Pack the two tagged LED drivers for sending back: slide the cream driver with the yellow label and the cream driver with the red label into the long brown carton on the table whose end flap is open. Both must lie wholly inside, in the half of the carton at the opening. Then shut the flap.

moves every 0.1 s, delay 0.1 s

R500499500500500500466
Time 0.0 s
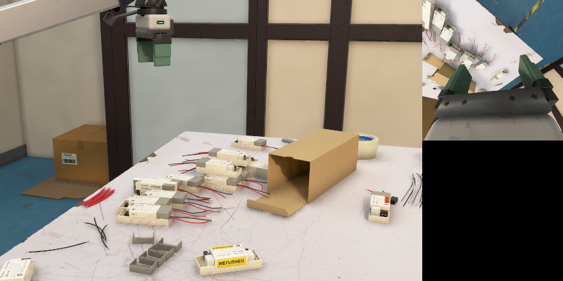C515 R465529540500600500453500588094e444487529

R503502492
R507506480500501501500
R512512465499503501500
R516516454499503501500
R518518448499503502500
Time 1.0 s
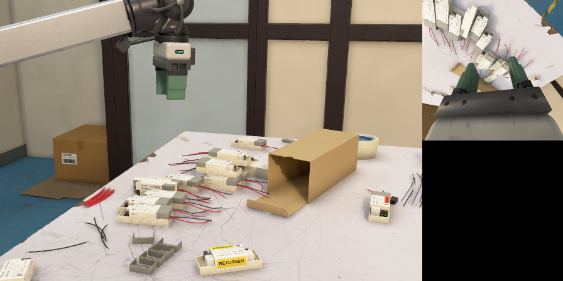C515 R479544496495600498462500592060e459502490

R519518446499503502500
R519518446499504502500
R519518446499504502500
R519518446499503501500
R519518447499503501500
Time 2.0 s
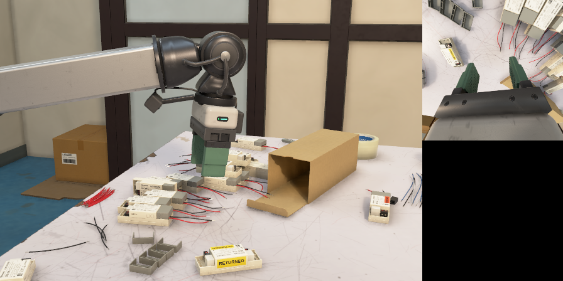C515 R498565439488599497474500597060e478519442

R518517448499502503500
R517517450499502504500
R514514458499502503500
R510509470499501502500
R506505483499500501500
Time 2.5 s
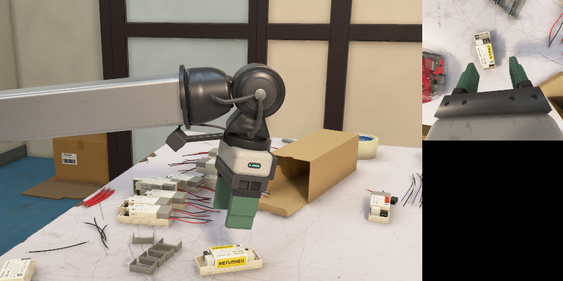C515 R506574413482598497478499597060e490528418

hold
R500499500499500500500
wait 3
R500499501
hold
R500498501
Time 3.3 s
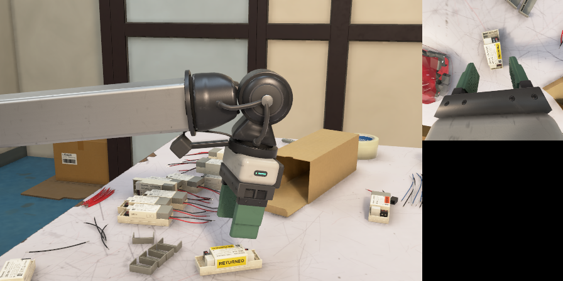C515 R507575410481598496477500597060e492529414

hold
R500499501
hold
R500499501
R502501501500500500492
R509511504500500501500
R515520506500500502500
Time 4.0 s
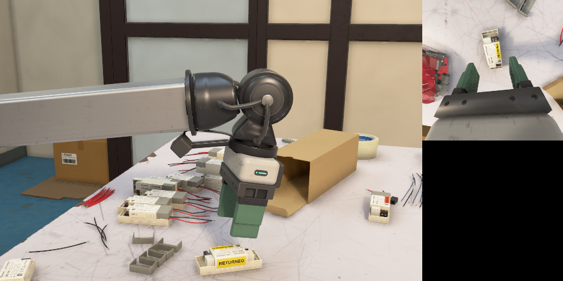C515 R508575411481598496477500597052e494531415

R516523506499500503500
R512522504
R506520503
R502516501
R500508501
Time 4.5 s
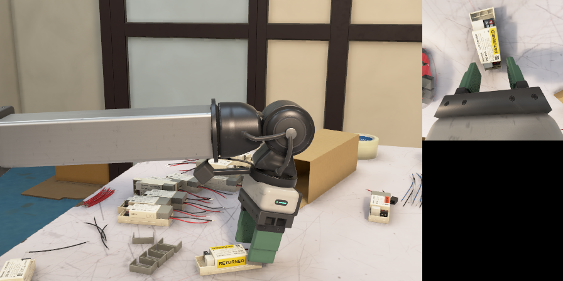C515 R514587413478597495477500597052e500541417

hold
R500499500500499500468
hold
hold
hold
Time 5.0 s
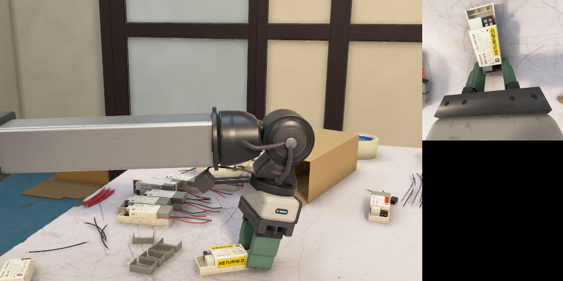C515 R515589413478597495476500597034e500543417

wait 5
R500498500
hold
hold
R499497500
R500485501500501500500
R501472502500503499500
R502464507500512498500
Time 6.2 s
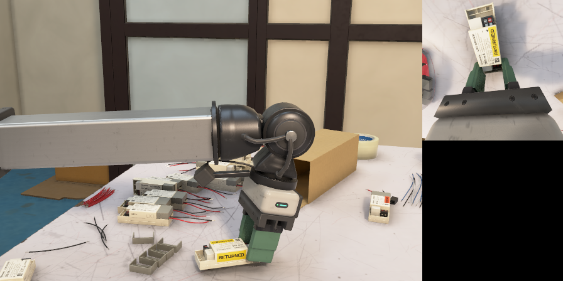C515 R515585413479598495478500597034e500540416

R502465513500523498500
R503477517500531499500
R503491519500536500500
R503499520500538501500
R504500521500538501500
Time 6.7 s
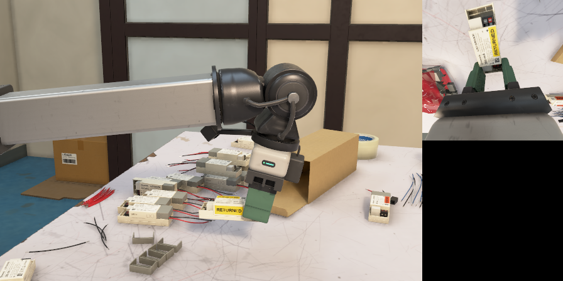C515 R516574421481598505529500596034e501528419

R505499521501538501500
R504499520501538500500
R504499520500538500500
R504499520500538501500
R505499519500538500500
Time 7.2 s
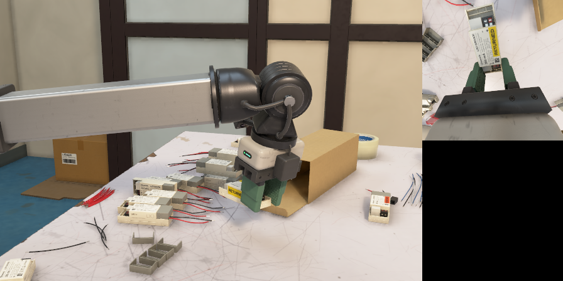C515 R519574431489598518585500553034e500529423

R505499519501538500500
R505499519501538500500
R505500520500538500500
R506503523500537500500
R507507526500537500500
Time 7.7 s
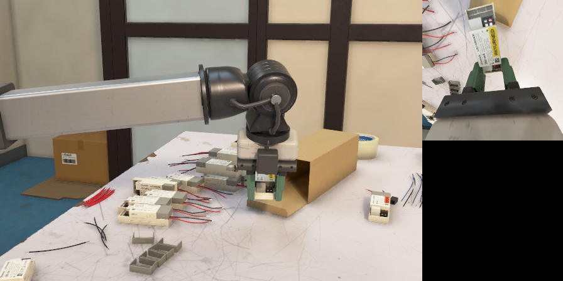C515 R522574442503598522599501484034e496529430

R511512531500533500500
R514514535500526499500
R515512530500515499500
R512508521500506500500
R507504511
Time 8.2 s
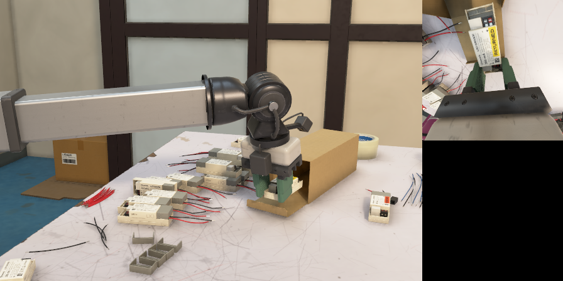C515 R529581459513598518581500441034e498536448

hold
hold
hold
hold
R507500508500501499500
R514502514
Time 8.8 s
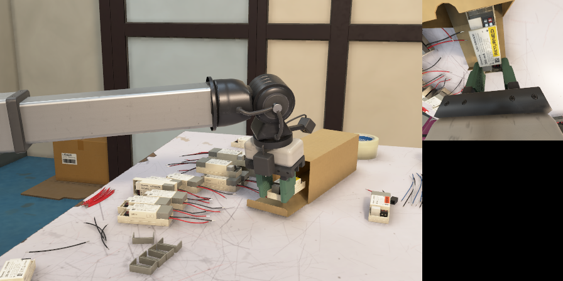C515 R530582460513598518581500441034e499536449

R516506512
R514507506501500500500
R512505501
R510503496
R509501494
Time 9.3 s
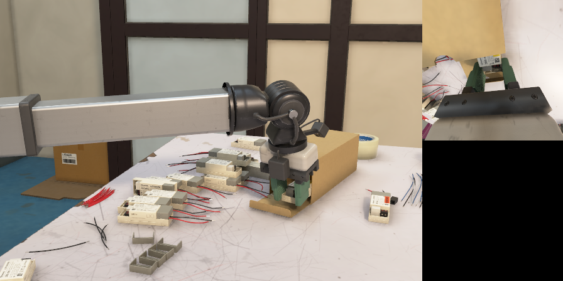C515 R539585463514597519580500440034e507539451

R509500495500499500500
R510500503500496500500
R510501511500494500500
R507503512500494500500
R504505508500496500515
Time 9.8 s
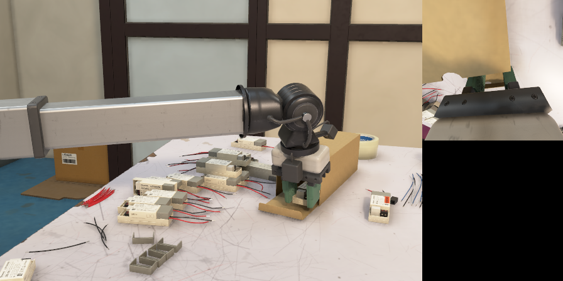C515 R543586465512597519584500445034e512540452

R502503504500499500512
hold
hold
R499499500501500499500
R499499499508500495500
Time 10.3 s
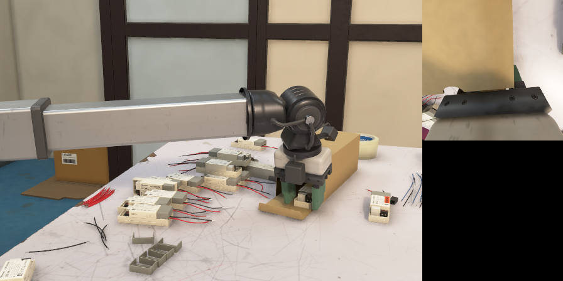C515 R544588466512597520585500447046e513541454

R498498498516500490500
R497497496523500486500
R497496495527500484500
R498495496524500486500
R499495497516500490464
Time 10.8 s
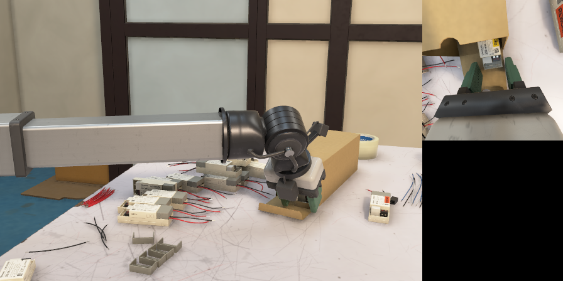C515 R543587464532579552585500447046e503547440

R499497499508500494500
R500499499503500498500
hold
hold
hold
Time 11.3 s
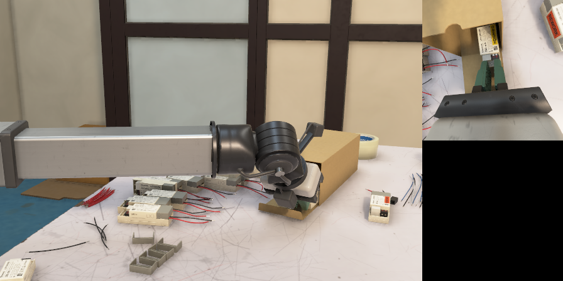C515 R543586463537570560585500447010e499552433

R500499502
R504499508
R508499514
R510499517
R510499518
R509498517
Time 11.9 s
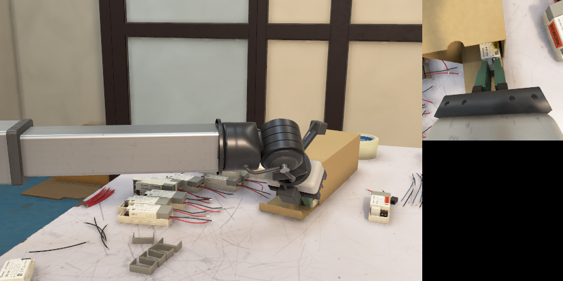C515 R546586469537571560585500447010e504552440

R508498514
R506499510
R505499508
R502499505
hold
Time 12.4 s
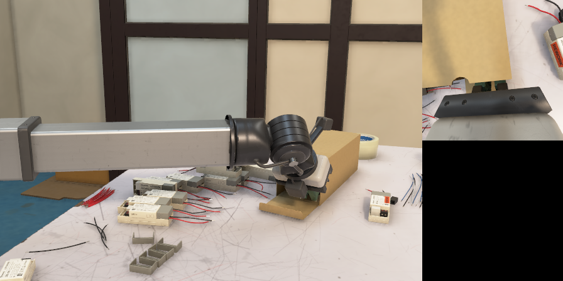C515 R550586475537571560585500447010e507551444

hold
hold
R493496490
R486492478497500501500
R481484468488499507500
R482475465479499513540
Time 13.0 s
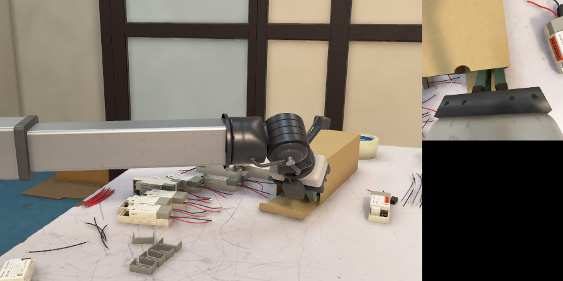C515 R547584471537572559585500447010e504550441

R496461473476499514540
R513451486476498513540
R531454495480496511540
R544465499485494508514
R554482502491492505500
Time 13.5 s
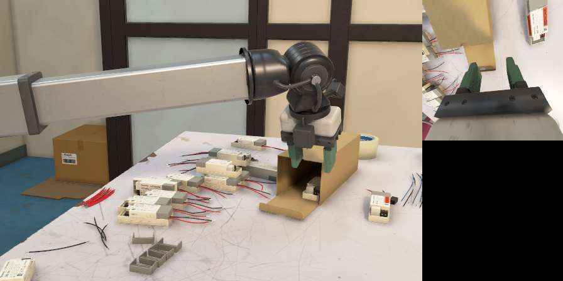C515 R548565459516595527587500451052e516521444

R557500503497492502500
R551519502499494500500
R541531502500495500500
R526530502
R514522501500499499500
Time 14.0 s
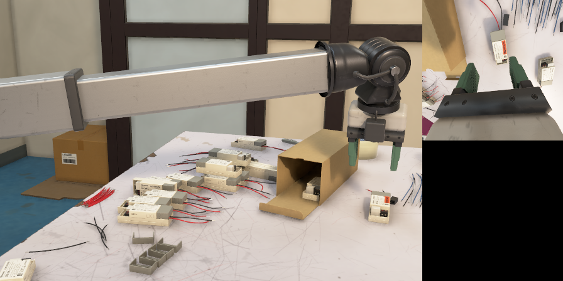C515 R576568459508597521593500462060e547523448

R506512501
R502503500
R500499500500500500500
hold
hold
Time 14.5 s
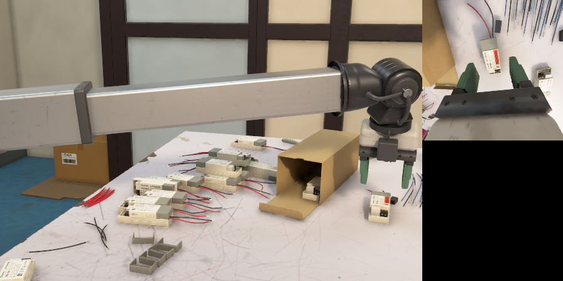C515 R580575459508597521593500463060e551529448

R497505494500500500492
R493512487
R491517481
R491519480500499500500
R493518485
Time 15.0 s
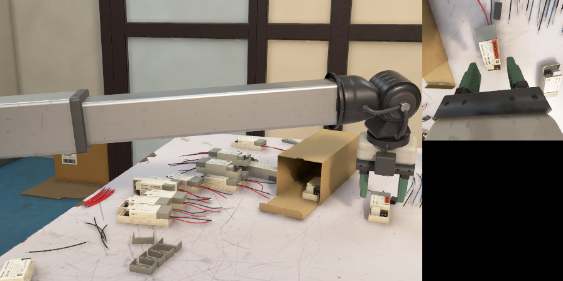C515 R577581453508597521593500464052e548534443

R496516493
R498513498
R499511499
R500506500
R500502500
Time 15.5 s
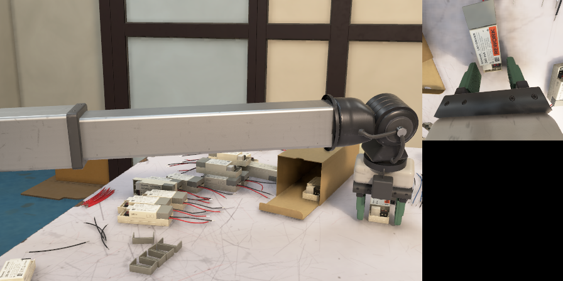C515 R575589450508597521593500464052e546542439

R500499501499500500468
hold
hold
hold
hold
